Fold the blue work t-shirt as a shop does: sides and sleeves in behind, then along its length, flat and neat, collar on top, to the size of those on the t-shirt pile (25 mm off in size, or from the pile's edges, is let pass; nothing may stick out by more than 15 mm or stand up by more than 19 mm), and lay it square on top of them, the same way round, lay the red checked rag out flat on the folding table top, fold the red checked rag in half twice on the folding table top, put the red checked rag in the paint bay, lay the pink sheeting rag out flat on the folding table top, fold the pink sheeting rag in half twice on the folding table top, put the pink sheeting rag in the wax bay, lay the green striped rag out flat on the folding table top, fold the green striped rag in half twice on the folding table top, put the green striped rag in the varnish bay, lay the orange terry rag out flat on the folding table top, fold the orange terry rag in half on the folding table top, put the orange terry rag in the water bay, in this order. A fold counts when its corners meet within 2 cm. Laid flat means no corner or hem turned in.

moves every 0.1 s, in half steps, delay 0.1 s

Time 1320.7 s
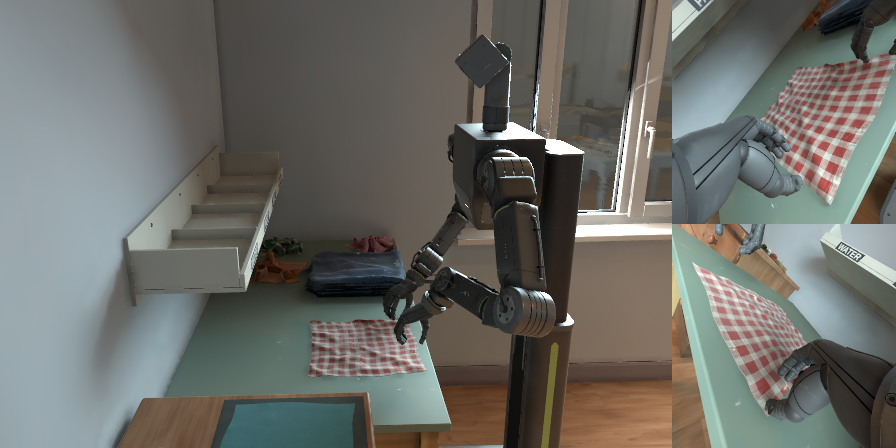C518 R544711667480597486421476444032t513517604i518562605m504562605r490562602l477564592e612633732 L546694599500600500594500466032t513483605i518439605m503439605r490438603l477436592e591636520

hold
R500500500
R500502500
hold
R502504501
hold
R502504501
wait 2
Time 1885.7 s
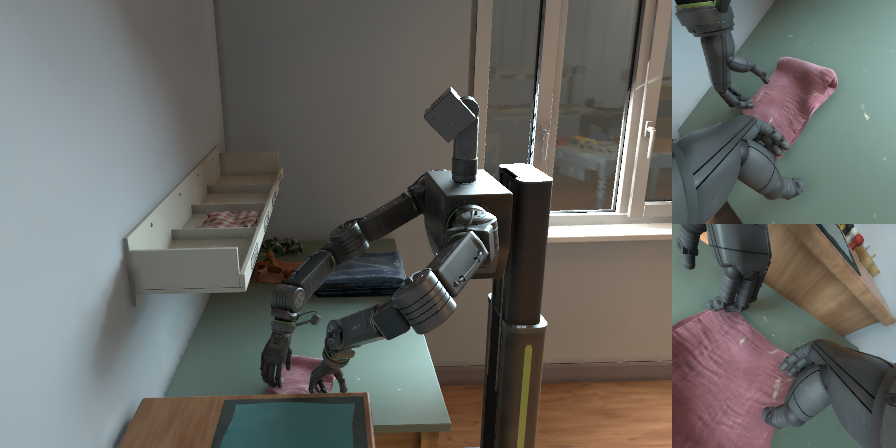C518 R461711587503598521464521409050t512508604i518571605m503571605r489571602l477573592e507645659 L493711564525597495583476451040t513487605i518435606m503435605r489434602l477432592e539621504

R503472499 L502472496
R503464499i500499500 L500466496
R504460502i500498500 L500464496
R502468505497500501500 L498472495501502503500
R503478508495502502500 L493480497502504505500
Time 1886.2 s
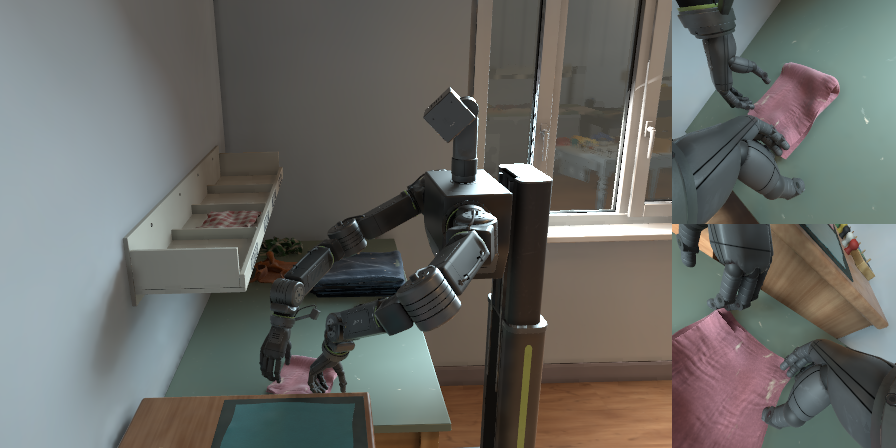C518 R461705586503598521463521409050t512508604i518571605m503571605r489571602l477573592e505643660 L493704563525597495584476450040t513487605i518435606m503435605r489434602l477432592e542618502

R502484510490502502500 L488488497504510511500
R503484512486502502500 L483490494504512515500
R500482518483504503500 L476488491506516520500
R501480521481504502500 L469484490507520523500
R502480523480504504500 L465484490506524525500
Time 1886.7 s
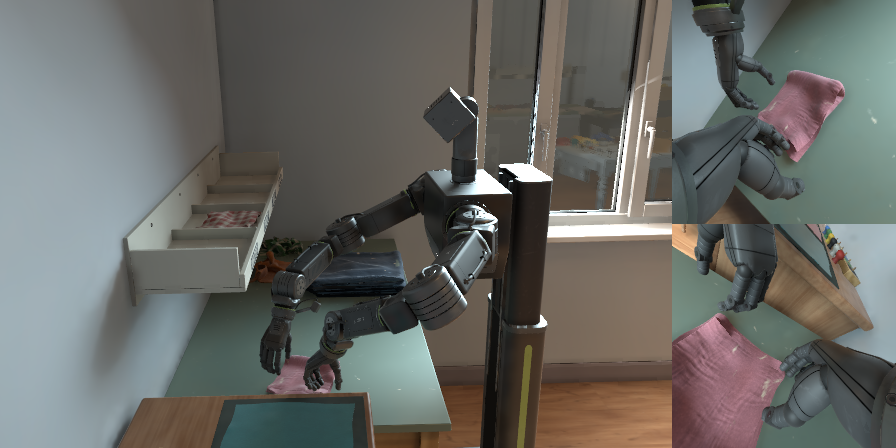C518 R461702588502599513461513409050t512508604i518571605m503571605r489571602l477573592e505644669 L489702561516599497581485444040t513487605i518435606m503435605r489434602l477432592e545618501

R502480525481504502500 L462486491507526523500
R502482525484506501500 L458490491507530519500
R501484527488506501500 L452492489505532513500
R499488526493506501500 L450496490503532508500
R497492525497506501500 L446496493502534505500
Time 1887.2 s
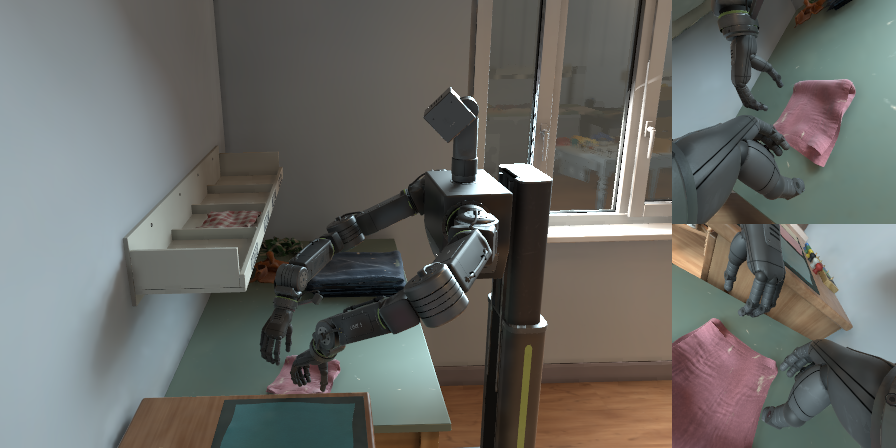C518 R460698593500600502458501409050t512508604i518571605m503571605r489571602l477573592e505645678 L478700559502600499567498426040t513487605i518435606m503435605r489434602l477432592e542616502

R497496525498506499500 L451498497501536503500
R497498525500506500500 L453496498501536503500
R495498524500506500500 L456496499499536502500
R495496524500506500500e499492517 L458496500499536502500
R494496522500506500500 L464498501500534500500
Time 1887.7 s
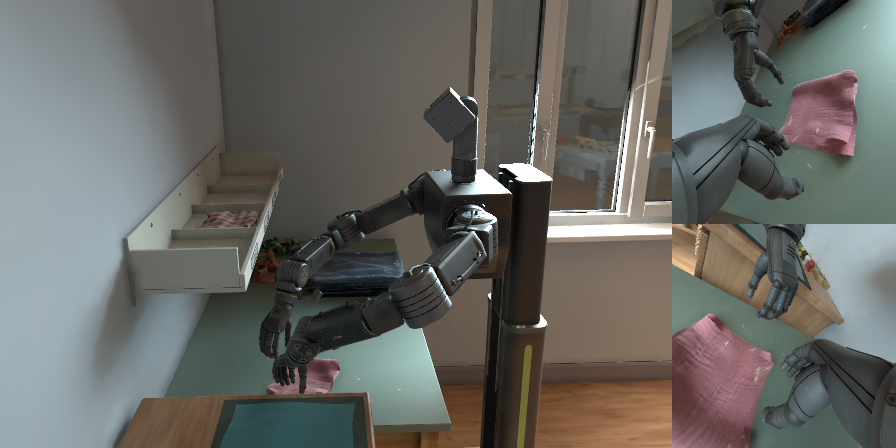C518 R459697597500600501454501411050t512508604i518571605m503571605r489571602l477573592e505645683 L468700558501600499547499412040t513487605i518435606m503435605r489434602l477432592e535620506

R495498520 L469498501502530501500
R495498515500504500500 L477498502502522501500
L484498501499516502500
R499498506
hold
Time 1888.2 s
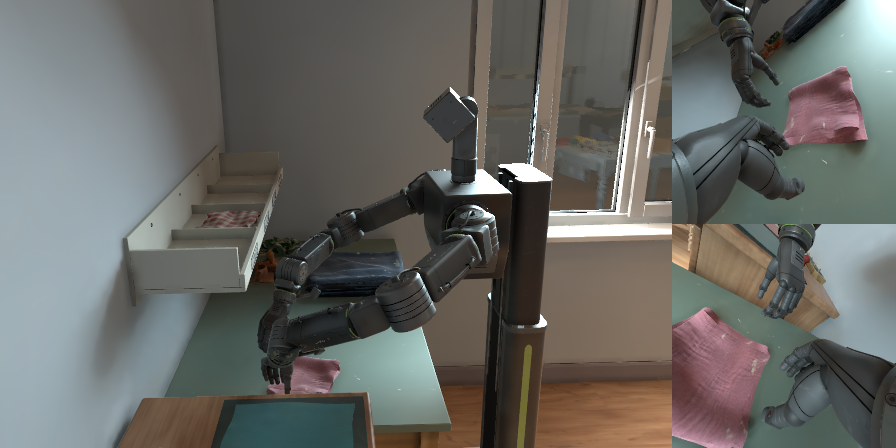C518 R458697600500600501451501413050t512508604i518571605m503571605r489571602l477573592e505644684 L463700558500600500532500405040t513487605i518435606m503435605r489434602l477432592e531624510

hold
hold
R503498504502500501500 L502498505500496500500
R503498508504498500500 L502498510500492500500
R505498513509496500500 L505498518502484501500
R506498516512492499500 L506498525500478500500
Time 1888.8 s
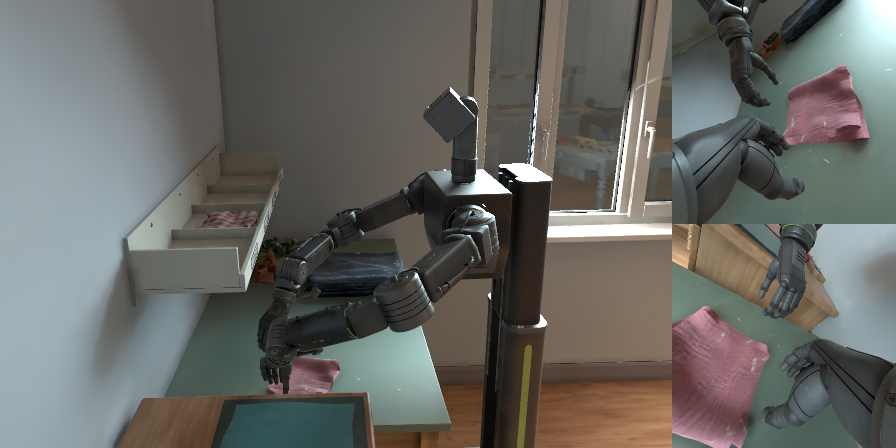C518 R458697601500600503452502412050t512508604i518571605m503571605r489571602l477573592e505644685 L463700558500600500534500406040t513487605i518435606m503435605r489434602l477432592e531623510

R508500521516490499500 L508498530500472500500
R509500524518490500500 L508496535500466500500
R509502524518490500500 L509496537499464502500
R508500521516492499500 L508496539499462502500e485464508
R507500519512492499500 L509498542502462501500e478460514
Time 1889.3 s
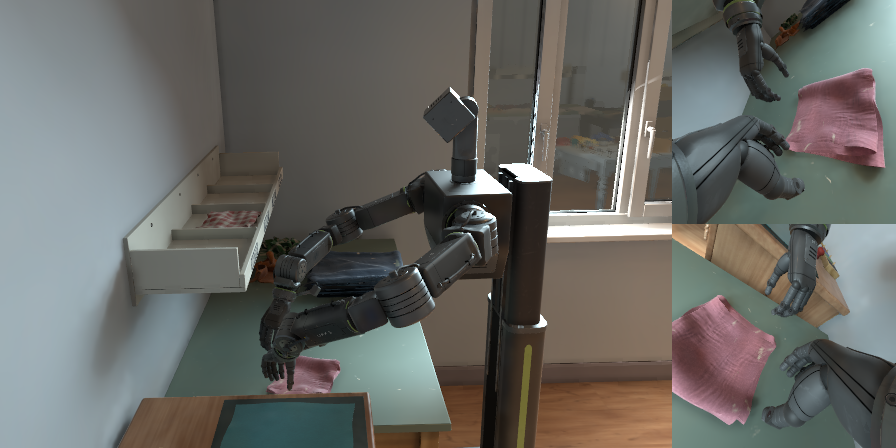C518 R459698606500599515458514410050t512508604i518571605m503571605r489571602l477573592e504641685 L464700565500600499556499417040t513487605i518435606m503435605r489434602l477432592e530619510

R507502514509494500500 L508498544503462499500e476468518
R504504511 L510498544502464496500e482488516
R504502506 L510496544499464493500e484506515
R505502504 L508498544498464490500
R506504505 L507500541495464487500
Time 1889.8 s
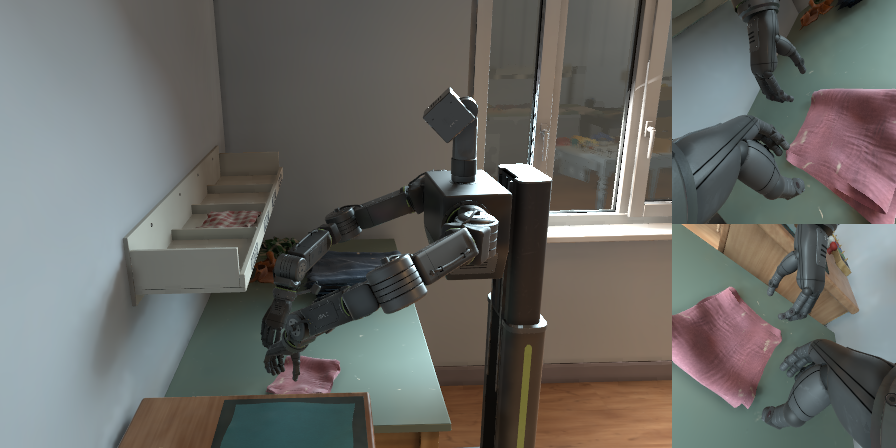C518 R460698608500598519460517410050t512508604i518571605m503571605r489571602l477573592e504641685 L466700573504600499575497434040t513487605i518435606m503435605r489434602l477432592e526616513

R505506504 L504502539495464487500
R503508504 L505502537494466484500
R503508504 L505504536495466482500
R503510504 L506506534495468482500
R505518504 L504514529497474483500
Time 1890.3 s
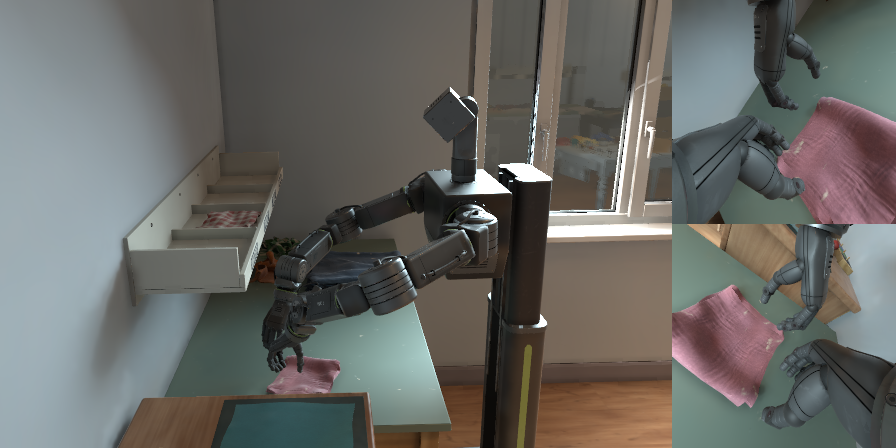C518 R460700608500598519460517410050t512508604i518571605m503571605r489571602l477573592e504642685 L466701580514599498587487453040t513487605i518435606m503435605r489434602l477432592e521619518

R506528505 L503524521497480488500
R506536505 L502534514
R506538505 L503540508
R505538503 L503540504
R506534501 L504534502500500500500
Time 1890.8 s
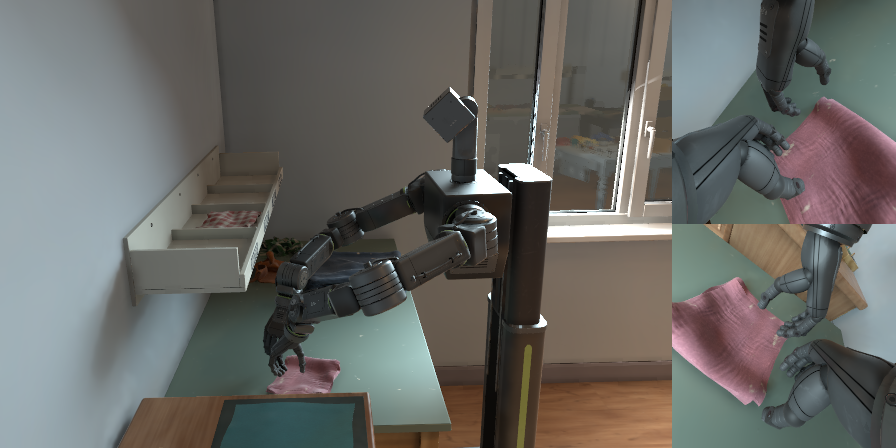C518 R461707609500598519460517410050t512508604i518571605m503571605r489571602l477573592e506645685 L467708583522598499591480463040t513487605i518435606m503435605r489434602l477432592e518623522

R504528502 L504526502
R503520504 L504518502
R501510503500500500500 L502510501
hold
R502500501
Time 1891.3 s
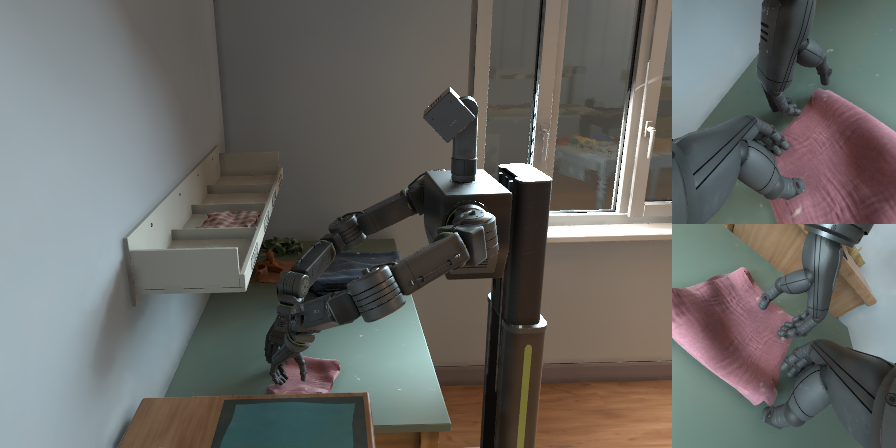C518 R461711609500598519461517410050t512508604i518571605m503571605r489571602l477573592e507647684 L467712584522598499591479463040t513487605i518435606m503435605r489434602l477432592e518625523

Li500499500
hold
Lm500499501
hold
R502502501
R502504501 Lm500499500
R502506501
R503506504
R503506504 L502500501m500499500
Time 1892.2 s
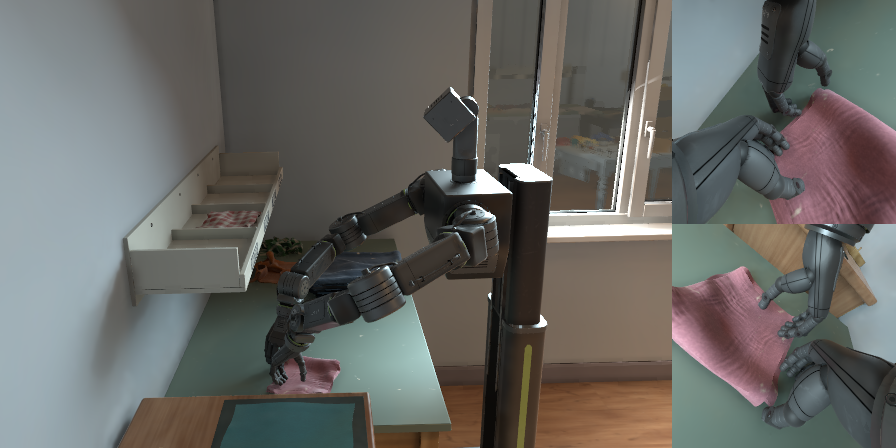C518 R461712609500598518460517410050t512508604i518570605m503571605r489571602l477573592e507647684 L467711583522598499591480463040t513487605i518434606m503434605r489434602l477432592e518625523

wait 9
L502502501
hold
L502500501i500500499
hold
Lm499499501
hold
Ri500501500 L502502501i500500501
Ri500501501
hold
Ri500501501 Lm500498500
hold
hold
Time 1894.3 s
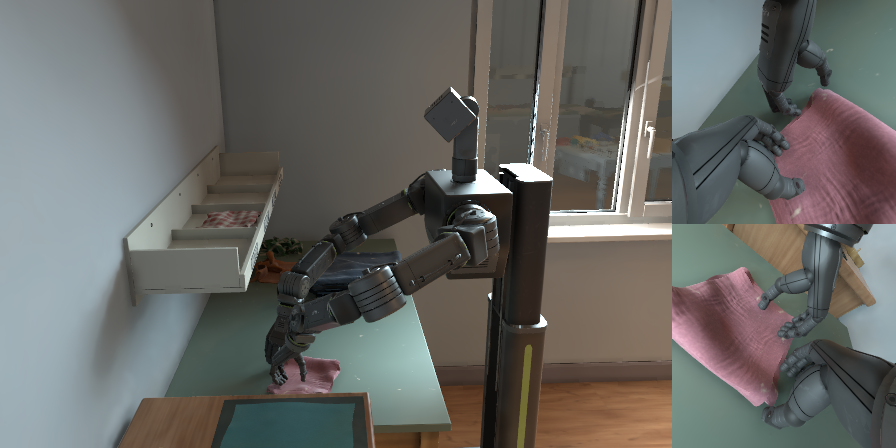C518 R461712609500598518460516410050t512508604i517570606m503571605r489571602l477573592e507648684 L467712584521598499591480463040t513487605i518434606m503434605r489434602l477432592e518626523

R501504503i500502500
L501500498
L500500496m500499501
L500502491
R503506504i500502499 L501502489
L501500489
L501500489m500498501
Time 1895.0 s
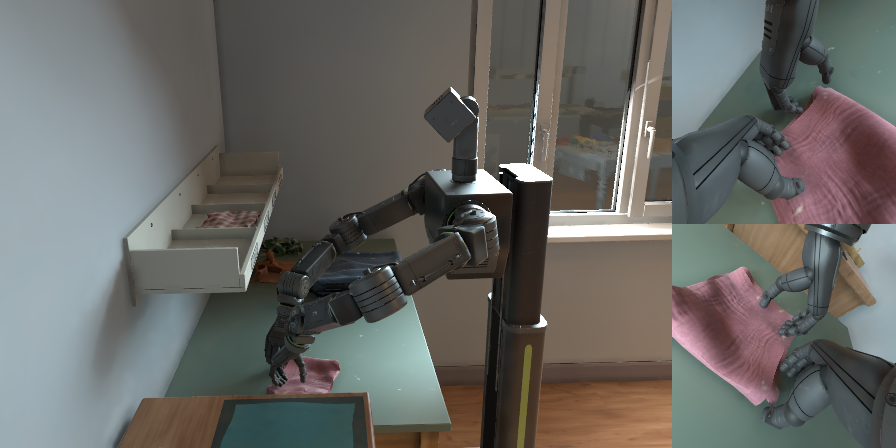C518 R461712609500598518461517410050t512508604i518571605m503571605r489571602l477573592e507648684 L467712582521598499591480463040t513487605i518434606m503434605r489434602l477432592e519625522

L501500489
L500502491
L501502494m500499500
Ri500501501
L502500496
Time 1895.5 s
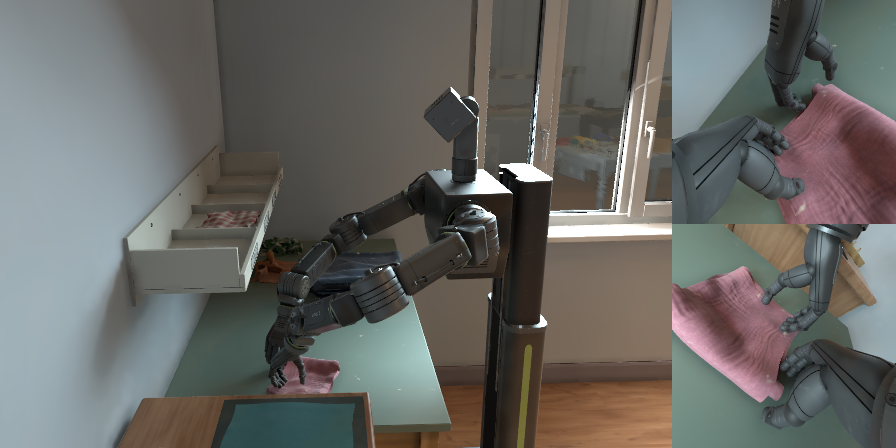C518 R461712609500598518460517410050t512508604i517571605m503571605r489571602l477573592e507648684 L467712580521598499591480463040t513487605i518434606m504434605r489434602l477432592e519625521

hold
hold
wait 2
R501506503 L502498501
R499504502 L502494501m499499501
R496502503 L502488501
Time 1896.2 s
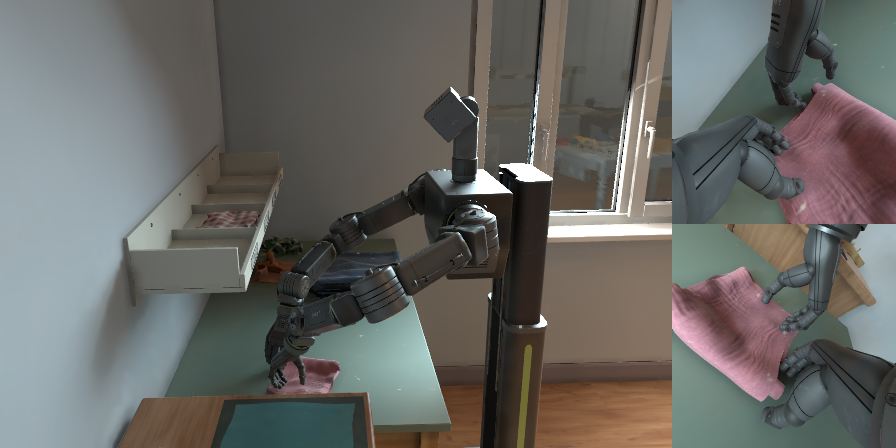C518 R461712609500598518461517410050t512508604i518570605m503571605r489571602l477573592e507648684 L467711580522598499591480463041t513487605i518434606m503433606r489434602l477432592e520625521

R496496503 L503484499m499500500
R494488504i500502500 L502478496
R495476502 L502474496m500501500
R496464500 L503470495m501501500
R498458499i500499500 L503468495
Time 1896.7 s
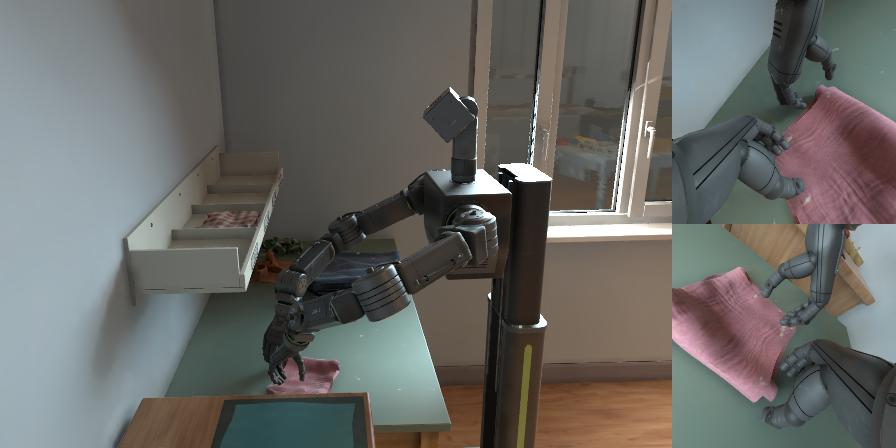C518 R459709609500598519460517410051t512508604i518572606m503571605r489571602l477573592e506646684 L467707579522598499591480463041t513487605i518434606m503434606r489434602l477432592e521623519

R500468500498500499500 L501474494499502502500
R499480502496500500500 L498482495500506504500
R497488501494500499500 L493488492501510507500
R496490500491500500500 L491490487501516512500
R495488497488500501500 L486490482502520514500
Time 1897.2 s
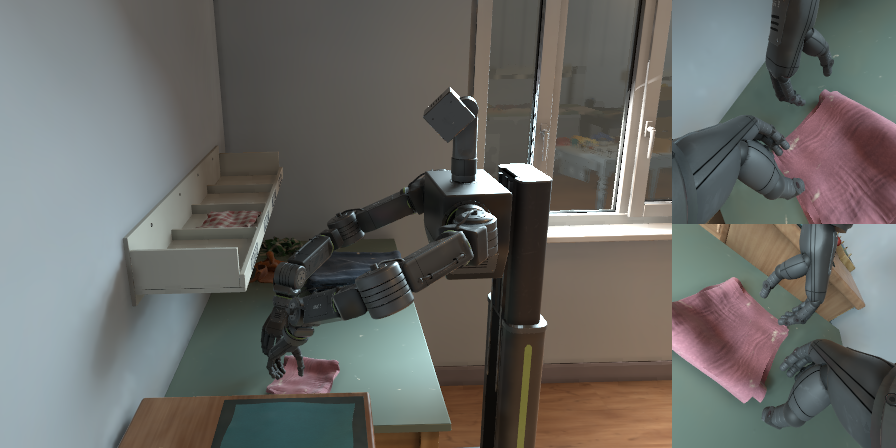C518 R458704609501599516460515409050t512508604i518571606m503571605r489571602l477573592e506645685 L466703577518598498589483458040t513487605i518434606m504434606r489434602l477432592e522621517

R494486495487500500500 L483490479503524517500
R494486495485500500500 L480490477505528518500
R493488497485500500500 L478490476503528517500
R495490497487500500500 L478490476504530515500
R495490496488500501500 L477490478503530512500
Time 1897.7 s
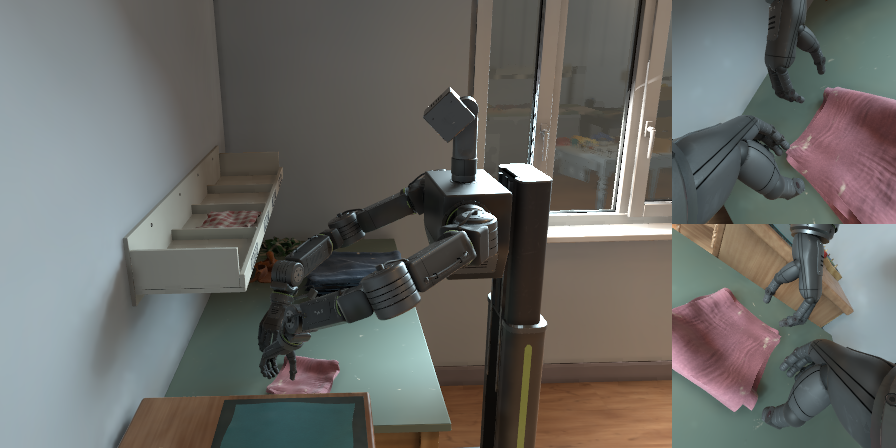C518 R457702607501600505461505408050t512508604i518571606m503571605r489571602l477573592e506646687 L460701572505600499580495440040t513487605i518434606m504434606r489434602l477432592e525620515

R494490495491500500500 L475492477502532510500e496496503
R493490492494500499500 L475492477500532509500e499504502
R491492491496500500500 L474496479501534507500e497518505
R491494491 L474498479501534503500
R491496491 L474498481502534501500
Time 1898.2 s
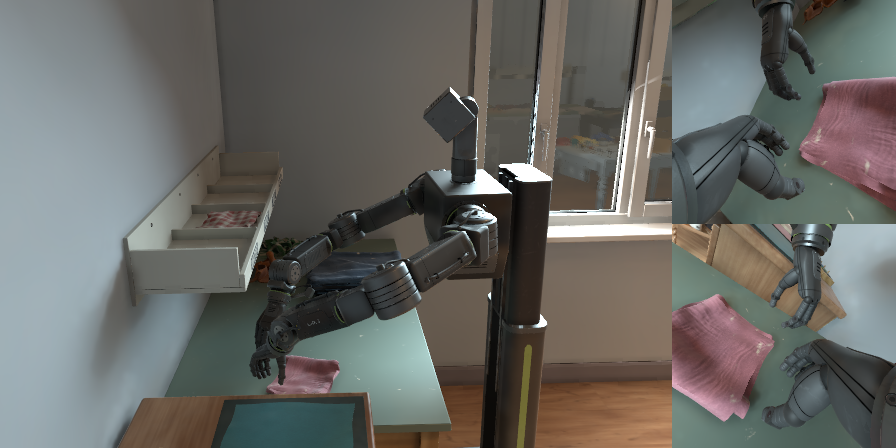C518 R455700605501600502461502408050t512508604i518571606m503571605r489571602l477573592e506646685 L454701567501600499564499423040t513487605i518434606m504434606r489434602l477432592e525621515

R491496491 L474498481502534501500
R490496493 L473500483502536501500
R492496494 L475502484499534502500
R492496494 L477504487499532502500
R494496493 L480504491499528502500
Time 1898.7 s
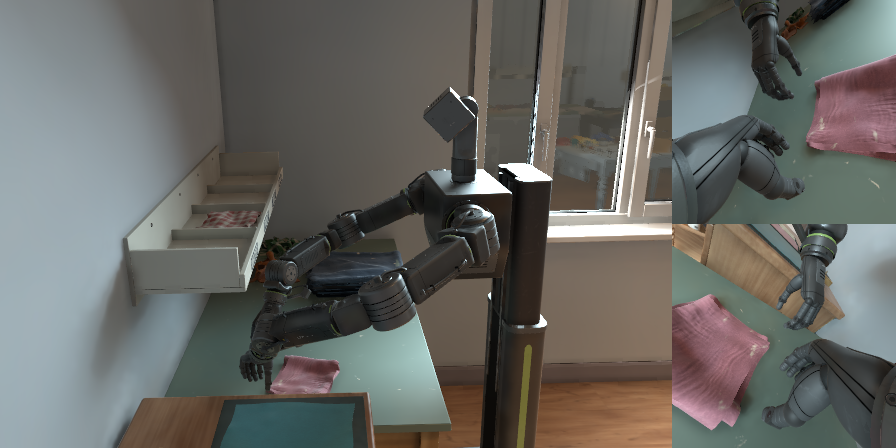C518 R452700603501600501461502408050t512508604i518571606m503571605r489571602l477573592e506645682 L449701564501600499545499411040t513487605i518434606m504434606r489434602l477432592e522628519

R495498496 L486502493500522500500
R496498498 L491502496500514500500
L496500500500508500500
hold
hold
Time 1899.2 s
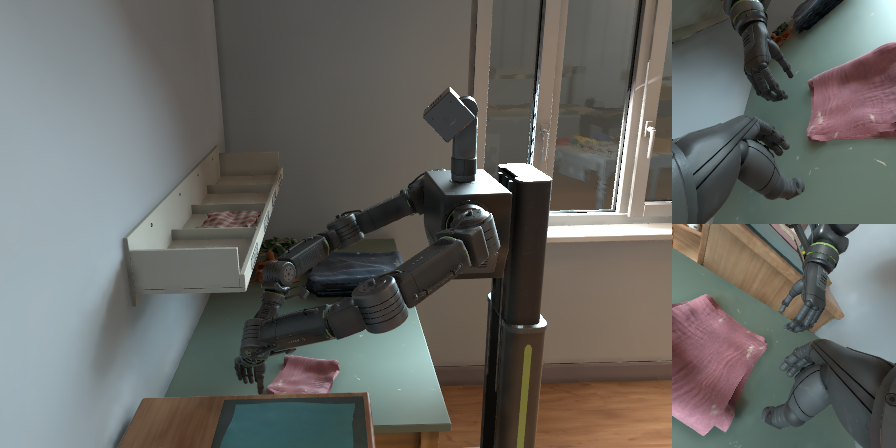C518 R451700602501600501461502408050t512508604i518571606m503571605r489571602l477573592e505645681 L447702563501600500536500407040t513487605i518434606m504434606r489434602l477432592e520631523

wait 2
R502494501 L504494502
R502482501e497482496 L504482502e496482505
R502464501e497464496 L504464502e496464503
R504446502e498450499 L502444501e496450503
R503436504e498444499 L504436502e497444501
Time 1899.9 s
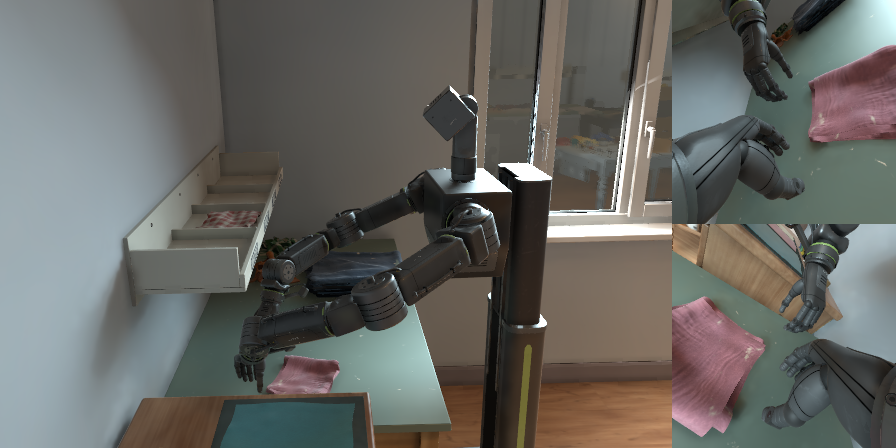C518 R451695602501600501461502408050t512508604i518571606m503571605r489571602l477573592e505640681 L447697563500600500535499406040t513487605i518434606m504434606r489434602l477432592e520626522

R503438504e499444497 L504438502e498446504
R503438504e499444497 L504438502e498446504
R504444502e500444496 L502442501e497448505
R504446502e500446496 L502446501e497448507
R502458501e502450492 L502458501e495454511
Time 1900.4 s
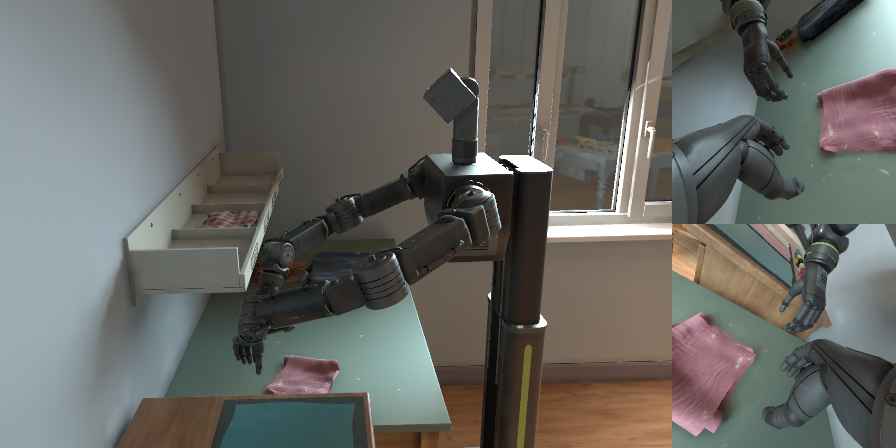C518 R451684602501600501461502408050t512508604i518571606m503571605r489571602l477573592e505629681 L447686563500600500535499407040t513487605i518434606m504434606r489434602l477432592e520614522

R502474501 L503474504
hold
hold
hold
B499500500
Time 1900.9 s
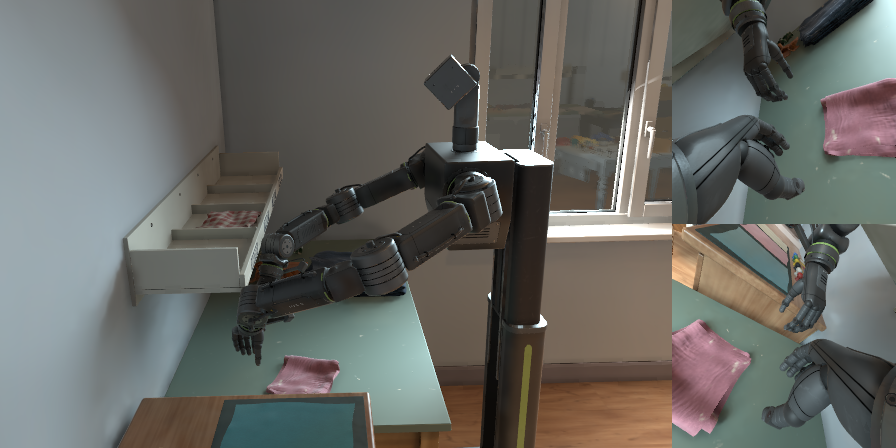C518 R451680602501600501461502408050t512508604i518571606m503571605r489571602l477573592e505625681 L447682563501600500535499407040t513487605i518434606m504434606r489434602l477432592e520610523

B492500499
B479500499
B465499498
B452499497
B444499496
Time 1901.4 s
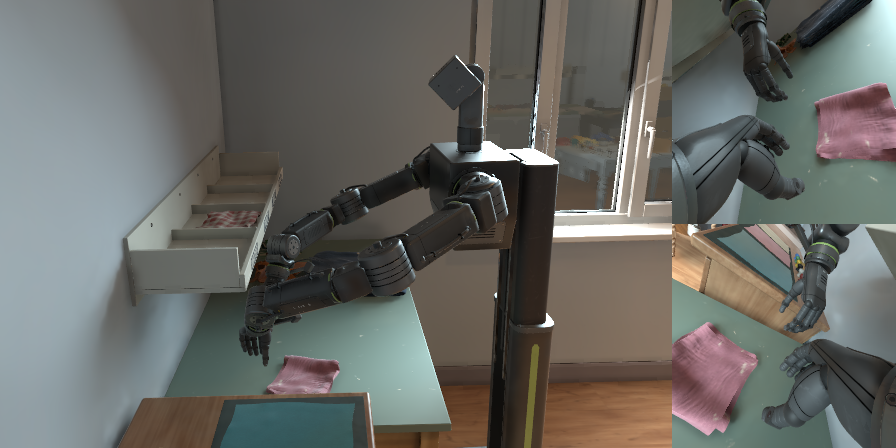C518 R461681603501600502460502408050t512508604i518571606m503571605r489571602l477573592e519624683 L456682564501600500535499406040t513487605i518434606m504434606r489434602l477432592e533610523

B440499496
B441499496
B446499496
B456499497
B469500498
